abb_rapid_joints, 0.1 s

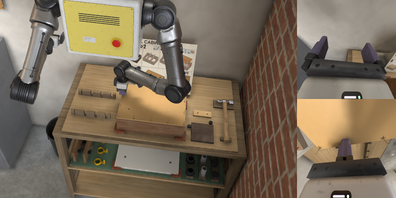R joints -12 20 -61 112 0 -88 -27, 129 -50 138, 0 0 -100, -100 1 0, 0. L joints -54 7 18 140 36 -12 158, 248 342 392, 97 5 -22, 3 -100 -8, 94. Torso joints 611. Base. Camera -1106 -267 1416, 69 4 -73, 11 -99 5
T_ROB_R: MoveAbsJ [-11.9,20.3,-60.5,111.6,-0.5,-88.2,-27.1], vmax, fine, tool0;
T_ROB_R: g_MoveTo 0.0;
T_ROB_L: MoveAbsJ [-53.8,6.8,18.5,140.4,36.0,-11.8,157.5], vmax, fine, tool0;
T_ROB_L: g_MoveTo 94.0;
Set_torso [611.0];
Set_base [0.0,0.0,0.0];

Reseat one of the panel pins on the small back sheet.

T_ROB_R: MoveAbsJ [-11.9,20.3,-60.6,111.5,-0.7,-88.0,-27.0], vmax, fine, tool0;
T_ROB_L: MoveAbsJ [-53.8,6.9,18.5,140.3,36.0,-11.8,157.5], vmax, fine, tool0;
Set_base [0.0,0.1,0.0];
